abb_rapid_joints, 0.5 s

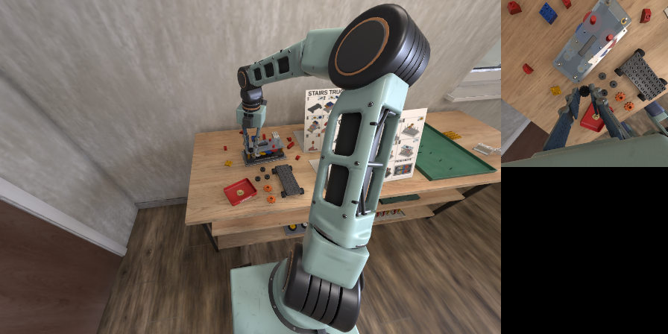R joints 28 33 47 94 -26 64 -129, 539 46 129, 0 0 -100, -44 -90 0, 23. Torso joints 229. Base. Head -8 48. Camera -2 124 604, 66 -9 -74, -14 -99 0
MoveAbsJ [28.1,33.3,46.6,93.6,-26.3,64.4,-128.6], vmax, fine, tool0;
g_MoveTo 23.1;
Set_torso [229.5];
Set_base [0.0,0.0,0.0];
Set_head [-7.9,47.9];

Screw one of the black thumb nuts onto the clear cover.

MoveAbsJ [29.2,38.4,51.6,89.0,-31.7,67.9,-146.1], vmax, fine, tool0;
g_MoveTo 10.3;
Set_head [-7.8,47.8];
